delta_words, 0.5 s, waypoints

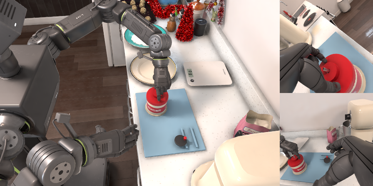R -61 499 296, 6 65 76, 100 -4 -4, 81, tips 13 -10 103, 18 89 104, 3 90 105, -11 90 102, -24 88 86. L 74 671 567, -1 100 1, -11 -1 99, 34, tips 15 -8 104, 12 -73 105, 6 -36 58, -8 -34 50, -18 -34 46. Base. Camera 784, 0 77 64, 100 0 0

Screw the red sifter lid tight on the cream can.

R right 1 down 1 near 1 tipaway 0t500500500 L left 1 near 1 ccw 2 close 4t497497500i500505500m500500504r500500504l501501505 B500500500
